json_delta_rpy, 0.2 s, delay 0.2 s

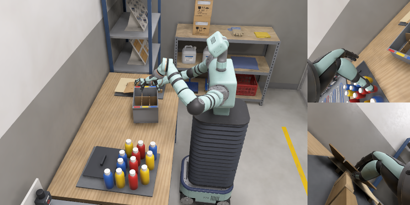R 666 -319 53, 77 5 -63, 63 4 78, 6, tips 13 31 103, 18 49 104, 3 49 104. L 450 272 423, 0 0 -100, -100 0 0, 81, tips 13 10 103, 18 -89 104, 3 -90 105. Base. Camera 246 1574 1307, 11 -79 -60, -99 -13 -1

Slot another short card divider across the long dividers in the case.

{"right": {"position": {"x": 4.2, "y": 0.3, "z": 7.2}, "rotation": {"roll": -0.1, "pitch": -2.0, "yaw": 0.1}, "grip": 0.02, "thumb": {"thumb_x": -0.6, "thumb_y": 1.7, "thumb_z": 1.8}, "index": {"index_x": 0.0, "index_y": -2.1, "index_z": 1.2}, "middle": {"middle_x": 0.0, "middle_y": -4.1, "middle_z": 1.4}}}
